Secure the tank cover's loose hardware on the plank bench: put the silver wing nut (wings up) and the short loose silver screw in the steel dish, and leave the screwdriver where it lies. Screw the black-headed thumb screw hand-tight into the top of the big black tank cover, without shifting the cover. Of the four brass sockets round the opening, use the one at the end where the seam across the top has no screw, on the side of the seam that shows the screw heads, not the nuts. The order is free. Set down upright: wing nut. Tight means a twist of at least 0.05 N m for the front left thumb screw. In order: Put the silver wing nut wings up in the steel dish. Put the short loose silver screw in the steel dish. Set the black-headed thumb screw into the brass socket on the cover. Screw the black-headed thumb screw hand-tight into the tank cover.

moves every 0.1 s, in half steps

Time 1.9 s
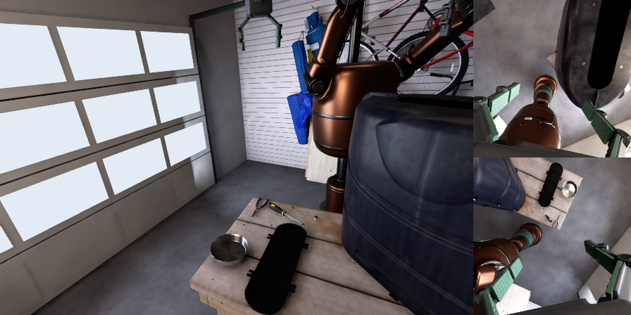C522 R527488512500600500402500481138e612448506 L675496445500600500402500481138e731470502

hold
R498500502502500500500
R493504505512502498500
R481508509528502498500e475514471
R466512513548504497500e459524454
R450510518566506496500e440536438
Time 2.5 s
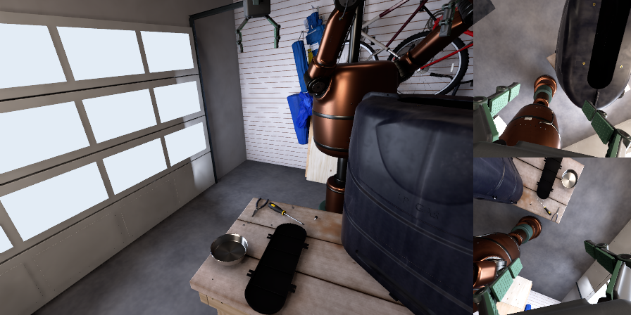C522 R524489513501599514402503482138e609450502 L675496446500600500402500481138e731470502

R433504522583510498500e422550423
R419494524593510500500e408564415
R406482520600510503500e399576416
R401470513600508507500e393584423
R399462503597508510500e395586435
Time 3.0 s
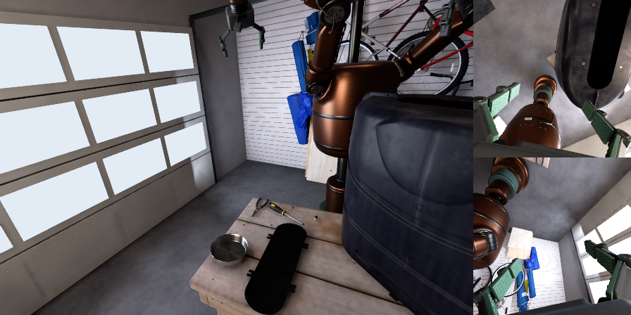C522 R507488517504569572401511495138e589463485 L675496445500600500402500481138e731470502

R402458494589504513500e401584448
R411460489577502515500e413576460
R427466487561500513500e429566472
R446472488544500512500e449550483 L503498504
R469482493527498508500e470530490
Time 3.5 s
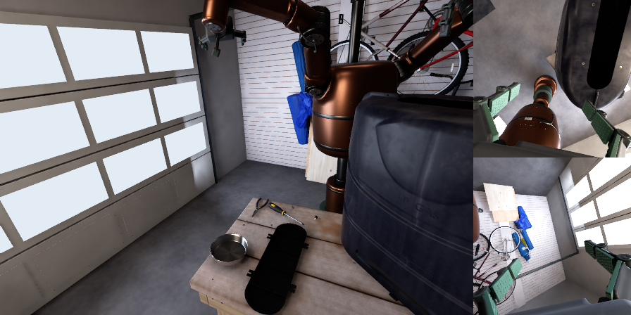C522 R489480515502523597400502502138e570478477 L674496445500600500402500481138e731470502

R485490496515498504500e487514494
hold
hold
hold
hold
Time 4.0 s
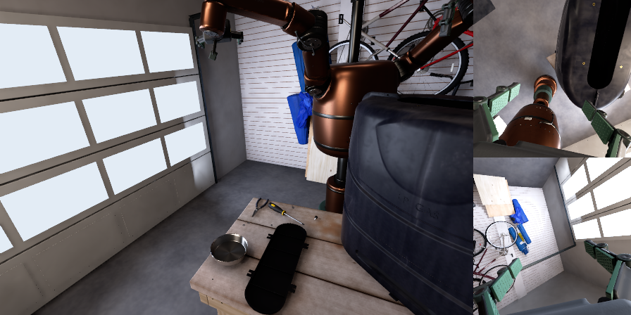C522 R487479514501517599400500501138e568480476 L675496446500600500402500481138e731470502

R494502503500498500497
R465520509498488498500
R430542517497478496496
R406562518495468495500e483500509
R395572514495464497497e483498511
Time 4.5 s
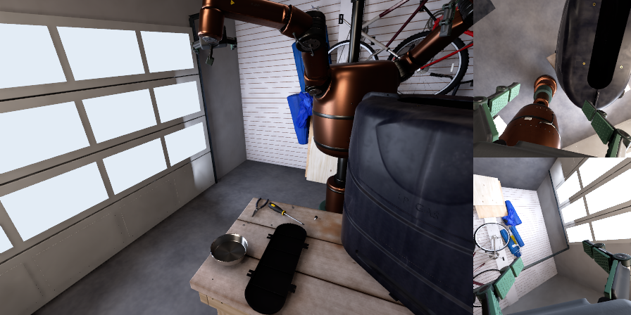C522 R477485516492518598400502491133e567481477 L675496445500600500402500481138e731470502

R394576510494462499500
R399578503494462499497
R403578498496462501500
R402580494496460503497e490508499
R402582490499458504500e491510497
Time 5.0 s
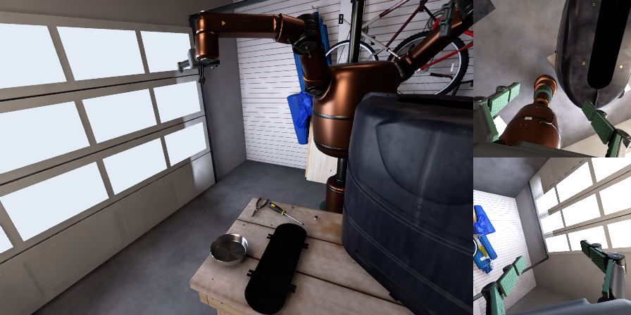C522 R455501516466520592406502465124e563483477 L675496445500600500402500481138e731470502

R401582486501456506497e491516493
R402580482505454505500e492526487
R408574477509454507500e491538481
R415564474515456506500e494546477
R425554473519456507495e496554472
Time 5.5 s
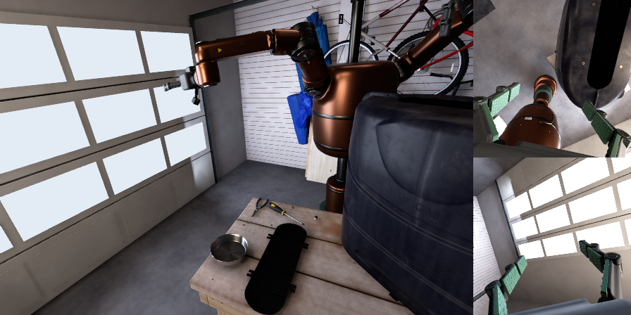C522 R435518512438514578422501438121e560490474 L675496446500600500402500481138e731470502

R434544476525460506500
R440538479529462504495
R449528481533466501500
R457522484535468501497
R463516485536472499500
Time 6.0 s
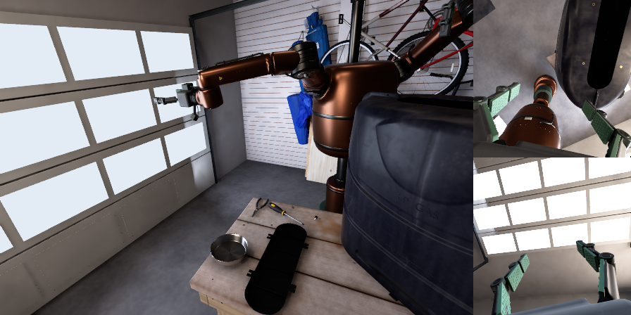C522 R422526508420497560441514421109e560505468 L675496445500600500402500481138e731470502

R468512489538474498500
R470510488540478498500
R474510492542480498495
R476508491544484495500
R481506493544486495495
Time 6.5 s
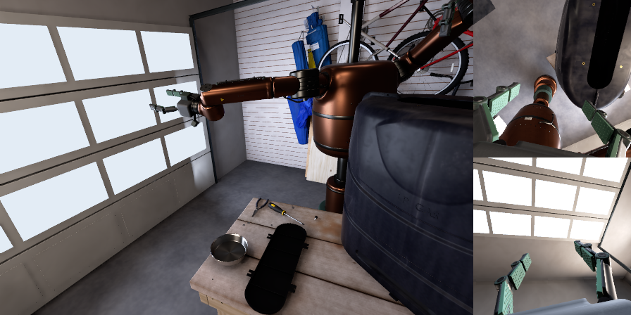C522 R415528505411483543454540420104e559524464 L675496445500600500402500481138e731470502

R483504494546488495500
R485504494546490495500
R487504496546492495500e493586507
R487504496544494495495
R490504498544496495500
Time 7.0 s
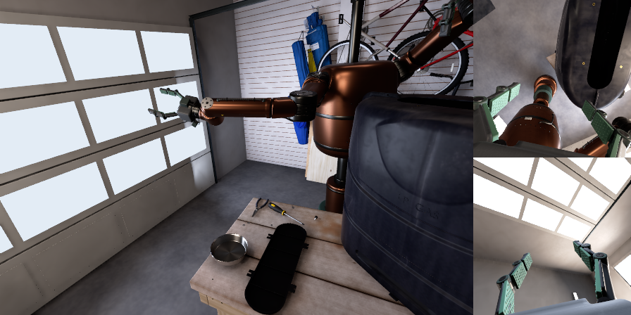C522 R412530504408474529462566435097e558543465 L675496445500600500402500481138e731470502

R492502499546496497495
R494502499546498497500
R494504499546498497497
R496504499546500497500
R497504496546500497500
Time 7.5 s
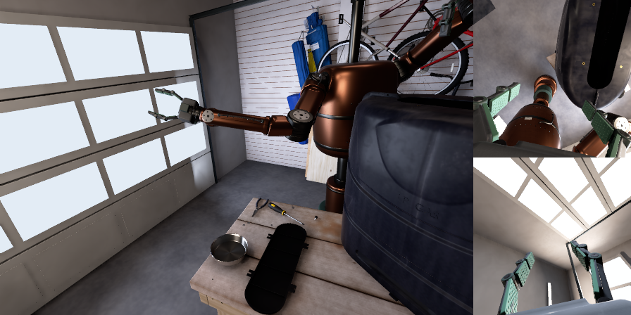C522 R410530504407469517465585461089e555563470 L675496445500600500402500481138e731470502

R497504496546502497500
R497502496546504497495
R499504496546504499500
R501504496546504499495
R501506496546504499500
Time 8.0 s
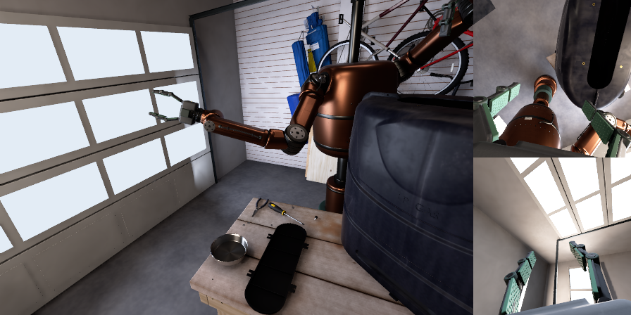C522 R409531502406466508466594493081e552581480 L675496445500600500402500481138e731470502

R503504495546504499500
R505504495545504501500
R507504493545506501495e484572579
R507508491545506501500e484566581
R507508493547506501495e480562586
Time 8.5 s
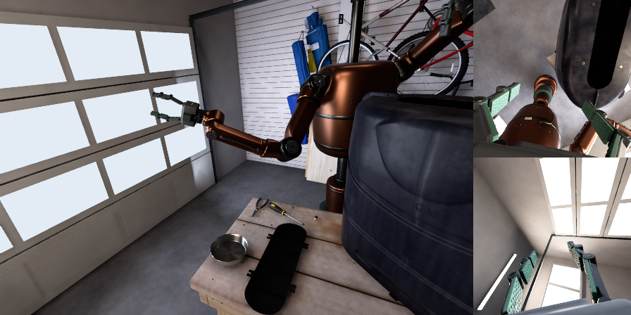C522 R410533501406465500466590527076e549596496 L675496445500600500402500481138e731470502

R507510493547506501500e481556588
R509510491547506501500e481552592
R510514488545506501500e481546592
R512514488543504502500e485540587
R509510491531502502500e489526562
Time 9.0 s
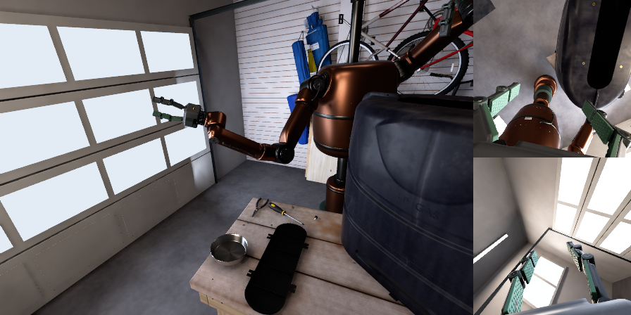C522 R412535499407465493467576557072e545607514 L675496446500600500402500481138e731470502

R505504495516500502497e493514535
hold
R502500500500500500500
hold
hold
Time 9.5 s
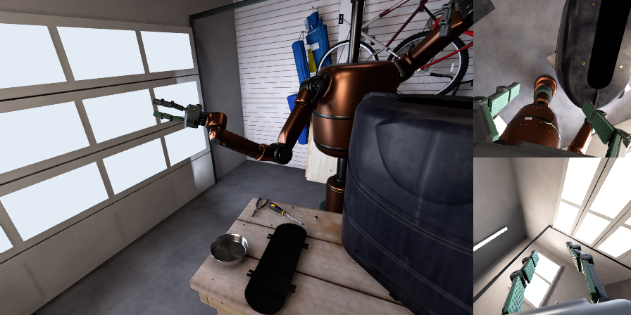C522 R413536498407465490467571562069e544609518 L675496445500600500402500481138e731470502

hold
hold
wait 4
R509506495516502500497
R514514488530502500495
R519524481542504500500e485526591
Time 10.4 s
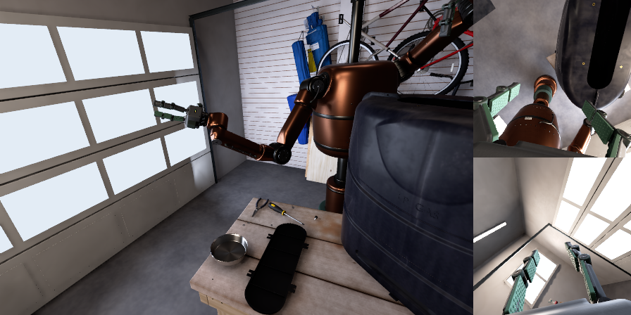C522 R414537497407466488468564570064e544610523 L675496445500600500402500481138e731470502

R521530477544502499497e484520597
R522538470546500497500
R525544466546498495500
R529554461545496491500
R530562459545494487495
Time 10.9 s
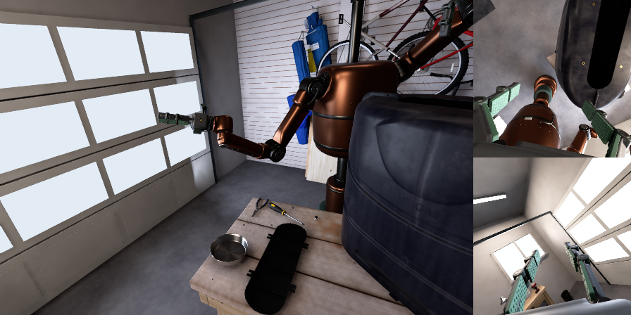C522 R419547490406475478469539587060e541614542 L675496445500600500402500481138e731470502

R534572455544490483500
R537580452542488482495e480490586
R541586447539486478500e479486578
R543590447537484476500e479482566
R548592444537484474500e478480556
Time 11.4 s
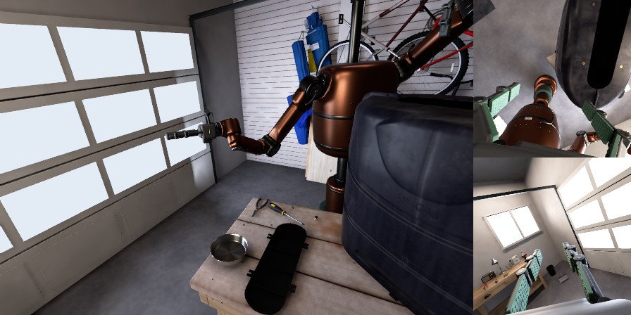C522 R427565479406497465465516592053e537612559 L675496446500600500402500481138e731470502

R553592446537482474495
R559590447537482474500
R566590452535480475495
R570592455534480473500
R572592457532478473500e480476529
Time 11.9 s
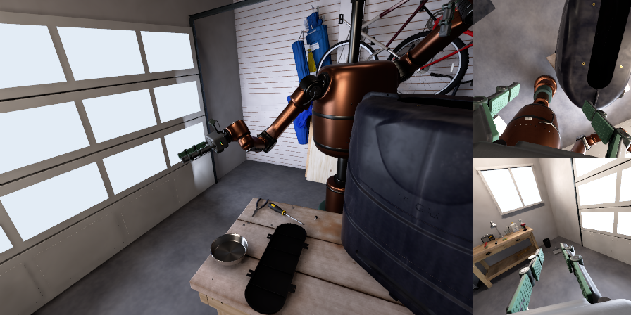C522 R441585468414524455454499589044e534609567 L675496446500600500402500481138e731470502

R575588461533478475500
R578586464533476475496
R580582470533476475500
R583578471533476475500
R588576477533474477500
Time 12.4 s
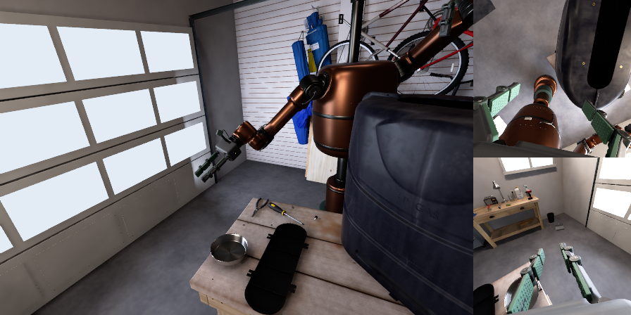C522 R458603461429550451438488578040e530604571 L675496446500600500402500481138e731470502

R590576482533474477500e475474512
R592572490533474479500e477474511
R593572498533474479500
R595568502533472479500
R598566506533470479500
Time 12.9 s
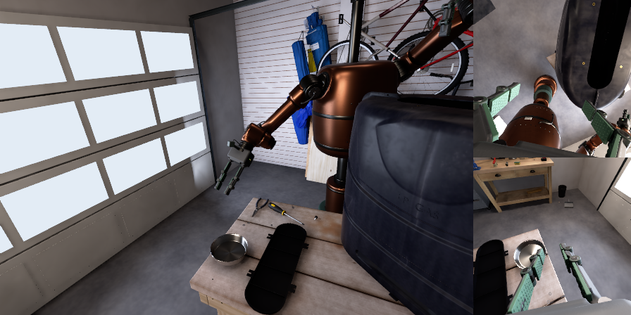C522 R478619460447571454422481560040e526600573 L675496446500600500402500481138e731470502

R597560510533470479500
R597556514532470481500
R594552518532470481500
R594550520532470481500
R593546525532470481500
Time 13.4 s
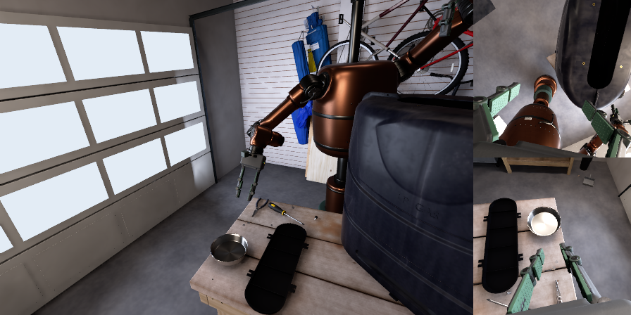C522 R498631463467587463409481537040e523596574 L675496446500600500402500481138e731470502

R596542530532470483500
R594538536530468483500
R593532539530468483500
R587528544530468483500
R584526546530468483500
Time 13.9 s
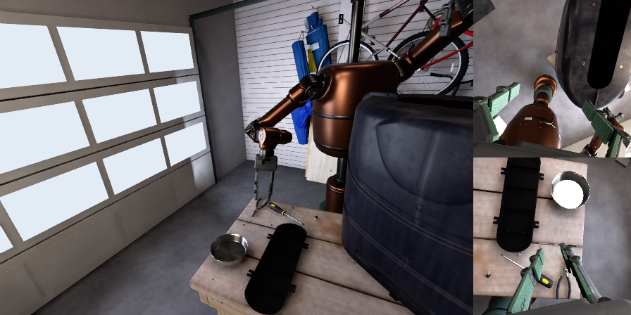C522 R518638471484596478401486511040e520593573 L675496446500600500402500481138e731470502

R580522551530468485500
R579520553530466485500
R577514555530466485500e476470489
R570510552528468486500e464450487
R548504537519478489500e468452489
